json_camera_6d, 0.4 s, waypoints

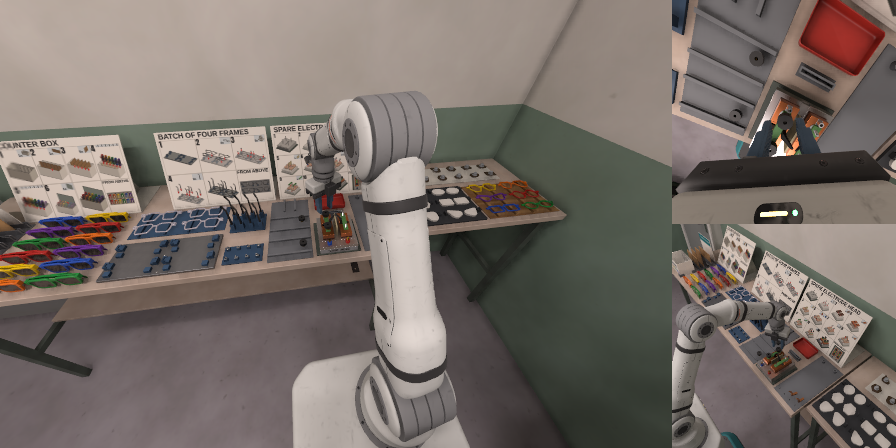R -39 -59 779, -1 71 70, 76 -45 46, 34. Base. Camera 616, 0 -71 -70
{"arm": {"position": [-0.039, -0.059, 0.779], "rotation": [-0.644, -0.538, 0.543, 0.765, -0.449, 0.463], "gripper": 0.034}, "base": [0.000, 0.000, 0.000]}

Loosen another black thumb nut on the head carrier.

{"arm": {"position": [-0.036, -0.044, 0.791], "rotation": [-0.536, -0.591, 0.603, 0.844, -0.375, 0.383], "gripper": 0.013}, "base": [0.000, 0.000, 0.000]}
